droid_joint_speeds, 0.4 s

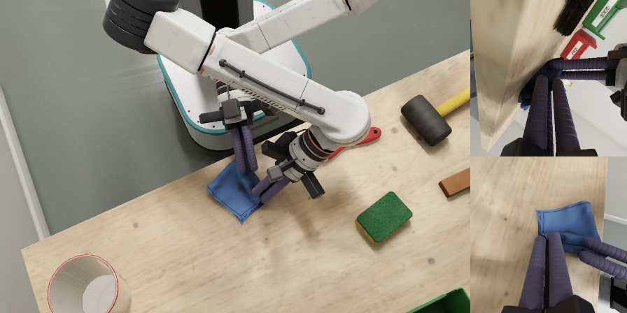R joints 121 11 49 75 57 124 33, 691 -205 930, 3 -68 -74, -47 -66 59, 9. L joints 105 0 71 105 -126 -97 95, 630 -206 934, 93 -22 -29, 36 64 67, 11. Torso joints 603. Camera 980 -336 1958, -35 10 -93, 42 91 -5

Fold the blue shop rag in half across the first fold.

[0.00, -0.06, 0.00, -0.09, 0.02, 0.03, -0.07, 0.66, 0.05, 0.08, 0.01, 0.07, 0.01, 0.01, -0.01, 0.65, 0.000]
